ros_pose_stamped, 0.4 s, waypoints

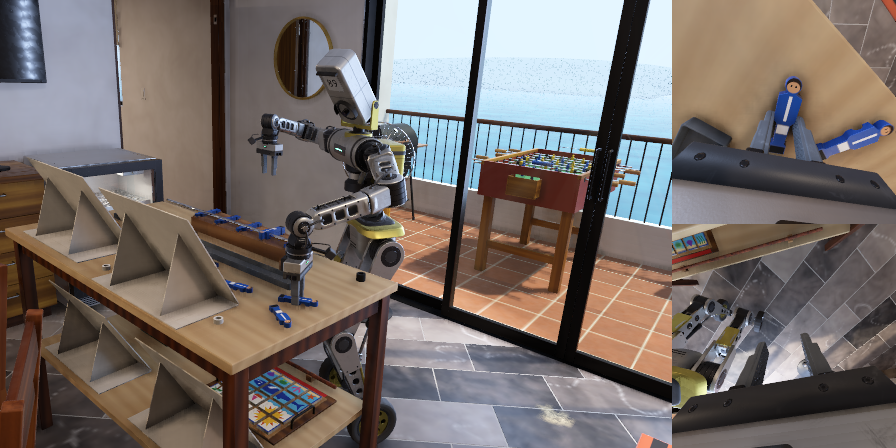R 299 -330 188, 0 0 -100, 51 -86 0, 46. L 417 549 15, 0 1 -100, 56 83 0, 27. Base. Camera 782 1778 610, -34 -90 -29, -94 34 5
right_pose: {position: {x: 0.2993, y: -0.3298, z: 0.1880}, orientation: {x: 0.964, y: 0.264, z: 0.000, w: 0.001}}
right_gripper: {position: 0.0459}
left_pose: {position: {x: 0.4169, y: 0.5489, z: 0.0150}, orientation: {x: -0.296, y: -0.955, z: -0.003, w: 0.002}}
left_gripper: {position: 0.0270}
base: {forward: 0.0000, left: 0.0000, turn_left: 0.000}

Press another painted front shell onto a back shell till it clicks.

left_pose: {position: {x: 0.4158, y: 0.5456, z: 0.0354}, orientation: {x: -0.314, y: -0.949, z: -0.003, w: 0.002}}
left_gripper: {position: 0.0000}
